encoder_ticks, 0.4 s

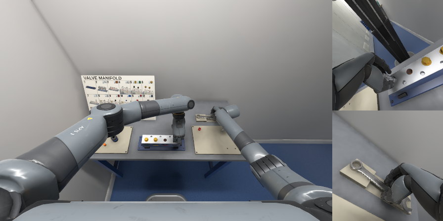R joints 23 28 -23 59 25 -38 18, 649 -350 15, -1 0 -100, 100 -4 -1, 26, tips 17 26 124, 25 68 125, 6 68 124, -13 40 67. L joints 65 9 -79 59 103 -89 -117, 450 -54 93, 1 0 -100, 100 8 1, 20, tips 17 -28 124, 25 -64 124, 6 -65 124, -13 -40 66. Torso joints 868. Base. Head 0 52. Camera 127 0 752, 62 0 -78, 0 -100 0
2307,2367,1786,2715,2334,1615,2251,26,17,26,124,25,68,125,6,68,124,-13,40,67,2787,2148,1145,2721,3215,1040,722,20,17,-28,124,25,-64,124,6,-65,124,-13,-40,66,868,0,0,2048,2048,2635

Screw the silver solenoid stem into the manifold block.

2306,2367,1786,2717,2334,1615,2252,26,17,25,124,25,68,125,6,68,124,-13,40,66,2698,2366,1170,3007,3174,1375,1237,20,17,-29,124,25,-65,124,6,-65,124,-13,-40,66,868,0,0,2048,2049,2634
